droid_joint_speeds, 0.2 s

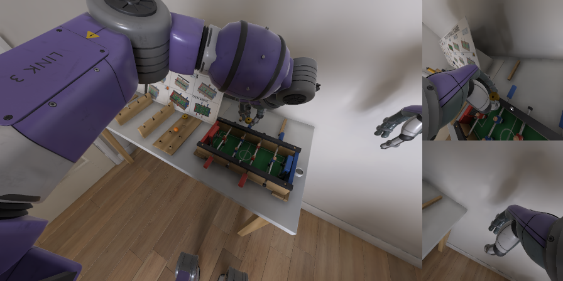R joints 135 78 -107 107 64 -62 52, 541 -394 931, 0 0 -100, 96 -27 0, 34, tips 15 22 124, 23 72 126, 6 72 126, -10 40 66. L joints 130 3 -109 84 69 -92 123, 567 -22 894, 1 1 -100, -75 -66 -1, 18, tips 15 -30 124, 24 -62 125, 6 -64 125, -10 -42 56. Torso joints 365. Base. Head 14 52. Camera 178 18 1238, 60 15 -78, 25 -97 0

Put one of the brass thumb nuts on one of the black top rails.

[0.01, 0.00, 0.01, 0.00, 0.01, -0.01, -0.01, 0.64, 0.000, 0.000, 0.000, 0.000, 0.000, 0.000, 0.000, 0.000, 0.000, 0.000, 0.000, 0.000, -0.30, -0.37, 0.25, -0.47, -0.12, -0.34, 0.14, 0.96, 0.000, 0.000, 0.000, 0.000, 0.000, 0.000, 0.000, 0.000, 0.000, 0.000, 0.000, 0.000, -0.005, 0.000, 0.000, 0.00, 0.00, 0.00]
